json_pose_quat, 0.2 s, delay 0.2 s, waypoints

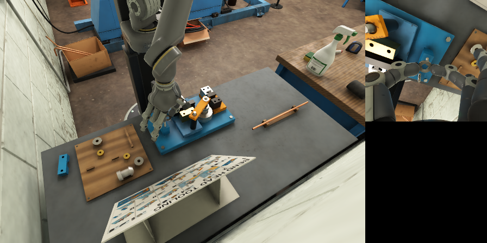R 552 -122 144, 0 -1 -100, 35 -94 1, 19, tips 0 -24 158, 30 100 173, 0 18 160, -30 100 174. Base. Camera 967 -287 729, -51 29 -81, 47 88 2
{"arm": {"position": [0.552, -0.122, 0.144], "rotation": [0.003, 0.984, 0.176, 0.001], "gripper": 0.019, "thumb": [0.000, -0.024, 0.158], "index": [0.030, 0.100, 0.173], "middle": [0.000, 0.018, 0.160], "ring": [-0.030, 0.100, 0.174]}, "base": [0.000, 0.000, 0.000]}

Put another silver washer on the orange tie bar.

{"arm": {"position": [0.576, -0.042, 0.180], "rotation": [-0.001, 0.987, 0.159, 0.000], "gripper": 0.005, "thumb": [0.000, -0.022, 0.157], "middle": [0.000, 0.014, 0.158]}, "base": [0.000, 0.000, 0.001]}
